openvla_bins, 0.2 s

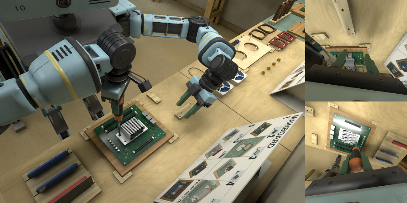R -105 13 665, -10 65 75, -25 72 -65, 29. L 117 29 826, -56 68 48, 36 72 -60, 53. Base. Camera 721, 8 -66 -75

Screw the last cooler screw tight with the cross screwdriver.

128 128 128 123 172 179 0 128 128 128 128 128 128 122 128 128 128
